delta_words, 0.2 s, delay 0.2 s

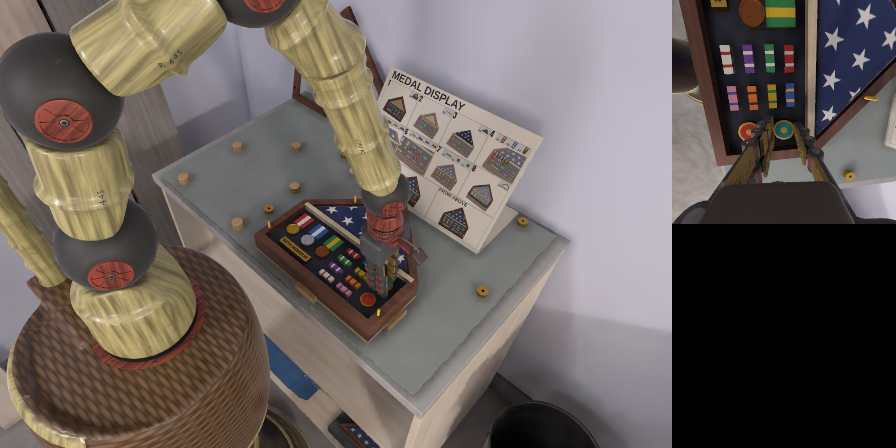R 101 830 594, 7 99 7, 70 -10 71, 32. Base. Camera 909, 0 74 67, 100 0 0

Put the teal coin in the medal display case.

R left 2 down 2 near 1 open 15 B500500500
